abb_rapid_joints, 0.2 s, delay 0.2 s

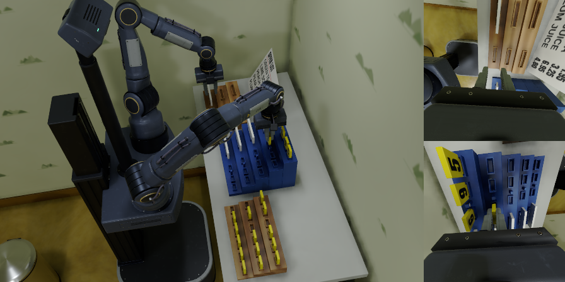R joints -14 47 19 75 -33 73 -49, 526 -28 182, 0 0 -100, -100 0 0, 7. L joints -36 5 -40 120 -20 57 -83, 344 269 183, 0 0 -100, 100 0 0, 28. Torso joints 505. Base. Camera 267 -1039 1370, 3 66 -75, 99 -13 -8
T_ROB_R: MoveAbsJ [-13.7,46.7,18.9,74.7,-32.9,73.5,-48.7], vmax, fine, tool0;
T_ROB_R: g_MoveTo 6.9;
T_ROB_L: MoveAbsJ [-35.9,4.9,-40.1,119.7,-20.3,56.9,-82.8], vmax, fine, tool0;
T_ROB_L: g_MoveTo 28.2;
Set_torso [505.1];
Set_base [0.0,0.0,0.0];

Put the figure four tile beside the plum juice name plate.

T_ROB_R: MoveAbsJ [-13.6,47.1,18.8,75.0,-33.0,72.8,-48.6], vmax, fine, tool0;
T_ROB_R: g_MoveTo 0.0;
